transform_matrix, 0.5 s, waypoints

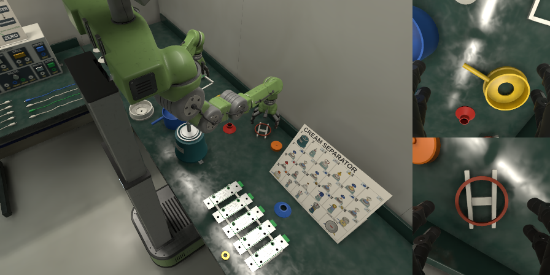R 618 -90 855, 0 0 -100, -62 78 0, 110, tips 18 -63 146, 18 63 147, -18 62 146, -18 -63 147. L 438 292 976, 0 0 -100, 94 34 0, 126, tips 18 74 147, 18 -74 147, -18 -74 147, -18 74 147. Base. Camera -177 -747 1919, 34 54 -77, 83 -56 -2
right matrix: -0.783 -0.622 -0.005 0.618 -0.622 0.783 0.001 -0.090 0.003 0.003 -1.000 0.855; gripper: 0.110; thumb: 0.018 -0.063 0.146; index: 0.018 0.063 0.147; middle: -0.018 0.062 0.146; ring: -0.018 -0.063 0.147
left matrix: -0.342 0.940 0.001 0.438 0.940 0.342 -0.003 0.292 -0.003 0.000 -1.000 0.976; gripper: 0.126; thumb: 0.018 0.074 0.147; index: 0.018 -0.074 0.147; middle: -0.018 -0.074 0.147; ring: -0.018 0.074 0.147
base: 0.000 0.000 0.000

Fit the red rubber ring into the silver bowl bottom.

right matrix: -0.783 -0.622 -0.004 0.618 -0.622 0.783 0.001 -0.090 0.003 0.003 -1.000 0.833; thumb: 0.019 -0.063 0.146; middle: -0.018 0.063 0.146
left matrix: -0.343 0.939 0.002 0.438 0.939 0.343 -0.004 0.292 -0.004 0.001 -1.000 0.954
